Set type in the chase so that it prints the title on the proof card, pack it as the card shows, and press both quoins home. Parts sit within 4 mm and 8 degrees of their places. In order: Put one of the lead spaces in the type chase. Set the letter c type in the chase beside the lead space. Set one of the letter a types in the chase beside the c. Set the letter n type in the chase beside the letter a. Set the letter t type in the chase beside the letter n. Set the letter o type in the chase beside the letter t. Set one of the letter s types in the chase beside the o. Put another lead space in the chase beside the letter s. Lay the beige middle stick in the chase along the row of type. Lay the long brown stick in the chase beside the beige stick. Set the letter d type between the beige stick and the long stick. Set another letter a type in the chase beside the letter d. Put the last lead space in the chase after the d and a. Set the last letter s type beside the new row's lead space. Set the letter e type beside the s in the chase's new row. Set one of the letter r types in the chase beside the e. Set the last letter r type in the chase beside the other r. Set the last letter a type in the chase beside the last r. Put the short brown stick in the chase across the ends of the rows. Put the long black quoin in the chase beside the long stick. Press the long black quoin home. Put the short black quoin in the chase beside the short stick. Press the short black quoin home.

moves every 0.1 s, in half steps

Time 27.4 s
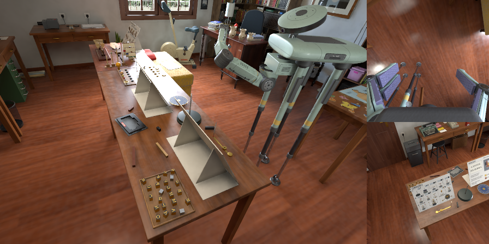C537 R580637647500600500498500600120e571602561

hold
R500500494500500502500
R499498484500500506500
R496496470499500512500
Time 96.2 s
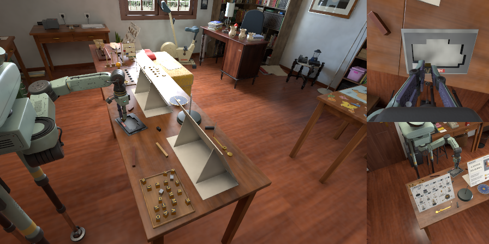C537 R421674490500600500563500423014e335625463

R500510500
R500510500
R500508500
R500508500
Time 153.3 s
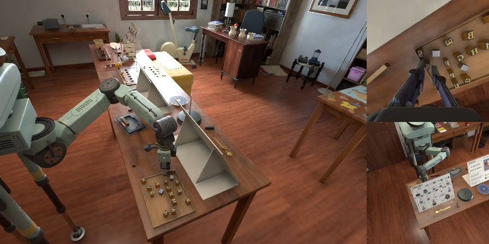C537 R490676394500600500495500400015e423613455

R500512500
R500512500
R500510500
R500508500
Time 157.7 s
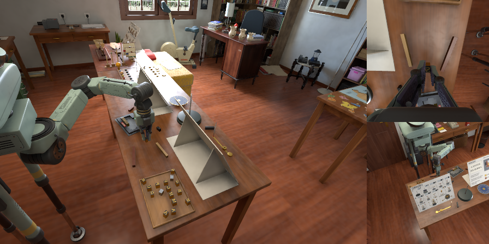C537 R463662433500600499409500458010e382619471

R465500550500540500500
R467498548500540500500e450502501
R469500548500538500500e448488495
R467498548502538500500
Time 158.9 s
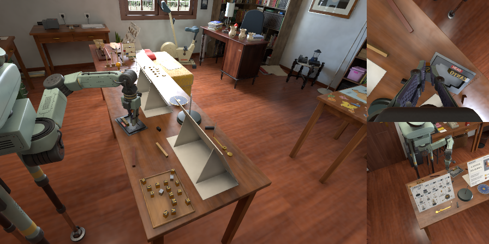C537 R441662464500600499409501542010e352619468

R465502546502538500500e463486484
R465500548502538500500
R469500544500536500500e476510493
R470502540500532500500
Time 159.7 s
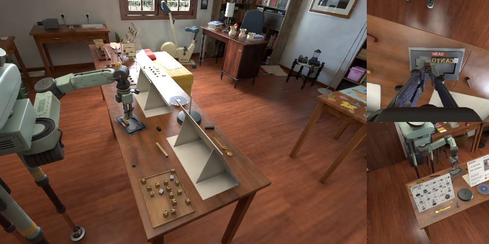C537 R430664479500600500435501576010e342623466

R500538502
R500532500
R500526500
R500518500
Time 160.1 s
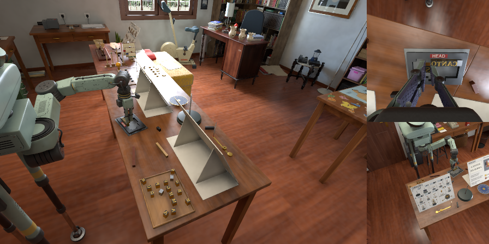C537 R430672480500600500436500577010e342627466

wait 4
R500500500
hold
hold
hold
R500502500498500500500
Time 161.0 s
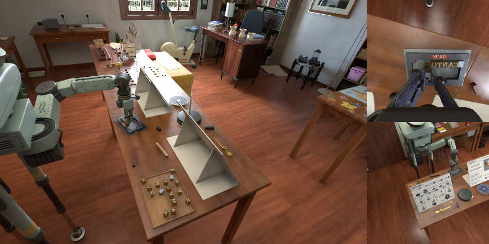C537 R430673480500600500436500577010e341627466

R500506500
R500508500
R500510500
R500508500
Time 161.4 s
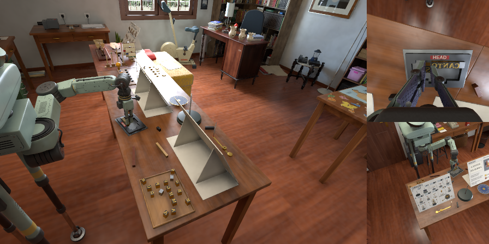C537 R430674480500600499436501577010e342628467

R500508500
R500506500
R500506500
R500506500
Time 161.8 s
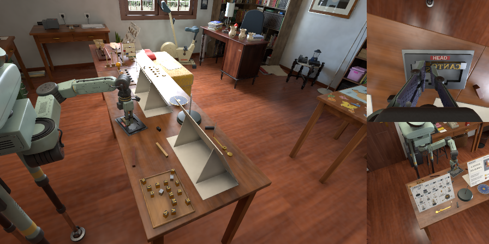C537 R430676480500600499436501577010e341629467

R498506500
hold
R496500502e496494498
R496500502
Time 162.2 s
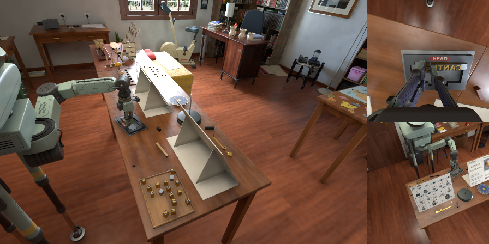C537 R429677480500600499436501577010e341629466

hold
hold
hold
hold
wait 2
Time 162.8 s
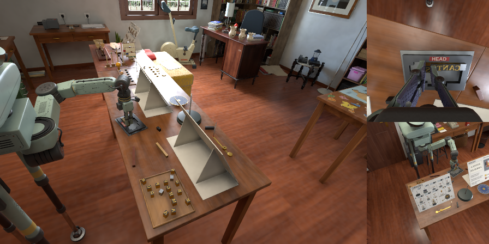C537 R429677480500600499436501577010e341629466

R500500500500502500506
hold
R500500500500500500500
hold
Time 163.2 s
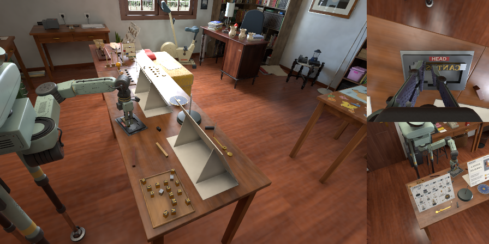C537 R429677480500600499437501577016e341629466

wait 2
R500492500
R500484500
R500472500
R498464500
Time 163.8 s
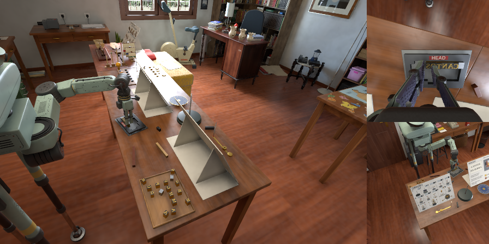C537 R429674480500600499437501577016e341628466

R500452500e504472496
R502448498500498500506
R509452489500492500500
R517466481500484500500
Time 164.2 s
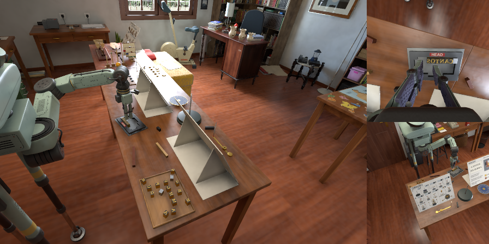C537 R429665480500600499436501577022e342622466

R526482468500474500500e520472503
R533494458500468502500
R537498452500464502500
R537500450500462500500e530478502
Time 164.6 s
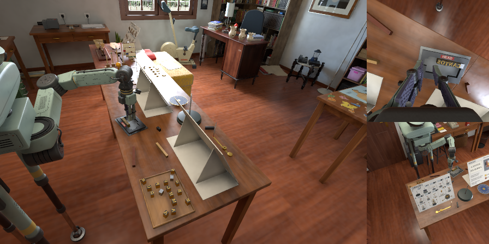C537 R436661471500600499420500560022e348617467

R537500450500460500500
R539500450500462500500e532472500
R539500450500462500500
R537500452500462498500
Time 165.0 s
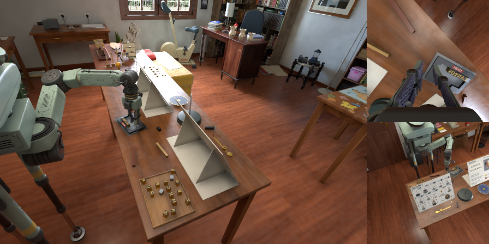C537 R444661461499600500406499535022e355611467

R537500450500462498500e536474498
R537500450500462500500e542488503
R539500450498460500500e549504509
R539500452498462500500
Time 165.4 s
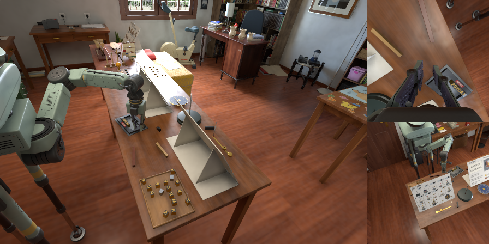C537 R452661450500600500400500507022e364609467

R539500452500462500500e548494503
R537500452500462500500e551506507
R537500452500462498500
R537498452500462498500
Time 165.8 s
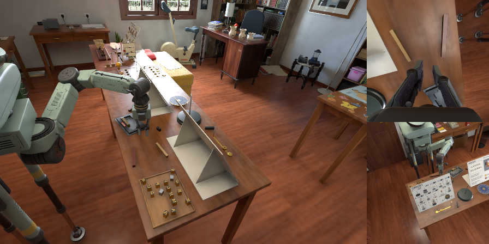C537 R460661440500600500402500479022e375608468

R537498452500462500500e554504501
R537500452500460500500
R537502452500460500500e558508498
R537500450500462500500e560514498
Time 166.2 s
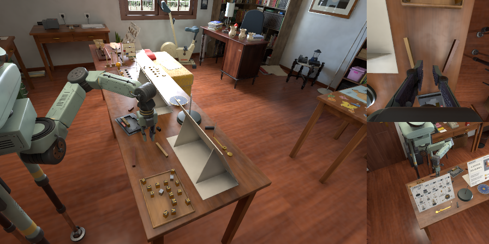C537 R467661431500600500410500456022e386608467

R539500452500462500500
R539502452500462500500
R537500452500462498500e553492483
R537500452500462498500e555512489
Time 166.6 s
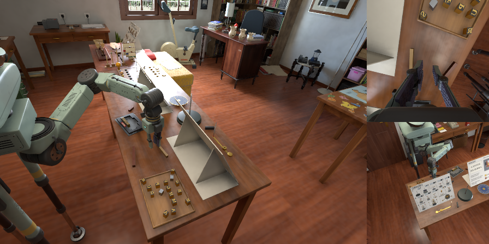C537 R476661419500600500429500430022e399608465

R537500452500462498500
R539500450500462500500
R537500450500462500500e553494477
R537500452500462498500e557514480
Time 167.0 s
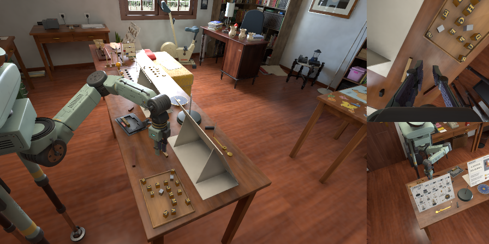C537 R484661408499600501451500413022e411608460

R537500452500462498500
R537502450498462500500
R537500450500462500500
R537500454500464498500e546502469
